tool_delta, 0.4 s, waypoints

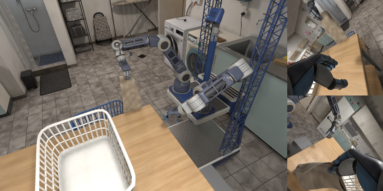R -144 658 1022, 5 99 -12, 41 -13 -90, 0, tips 12 32 106, 16 44 106, 2 41 107, -11 39 102. L 121 791 744, -8 100 4, 90 9 -43, 48, tips 13 -9 105, 18 -69 106, 4 -69 106, -10 -70 102. Camera 1825, -4 63 78, 100 6 0

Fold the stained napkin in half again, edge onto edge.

R500510531504500499501t503519492i501487495m502492496r500500500 L500500500500500500501t500500500i500500500m500500500r500500500
